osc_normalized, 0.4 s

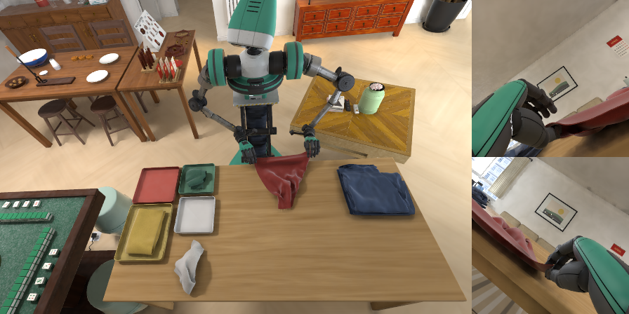R 383 -33 21, 70 26 -67, 62 23 75, 0, tips 14 53 122, 21 65 125, 4 65 125, -12 63 121, -27 65 109. L 398 277 65, 91 -10 -40, -40 4 -91, 19, tips 15 -30 124, 21 -64 125, 4 -64 125, -13 -63 122, -28 -65 109. Base. Camera 1188 -31 1108, -61 -8 -79, -1 100 -9

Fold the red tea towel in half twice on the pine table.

[0.000, 0.000, 0.000, 0.000, 0.000, 0.000, 1.00, 0.000, 0.000, 0.000, 0.000, 0.000, 0.000, 0.000, 0.000, 0.000, 0.000, 0.000, 0.000, 0.000, 0.000, 0.000, 0.006, 0.050, -0.022, 0.000, 0.000, 0.000, 1.00, 0.014, -0.119, -0.042, 0.000, 0.072, -0.020, 0.000, 0.043, -0.010, 0.000, 0.014, 0.000, -0.001, 0.017, 0.000, 0.000, 0.000, 0.000]
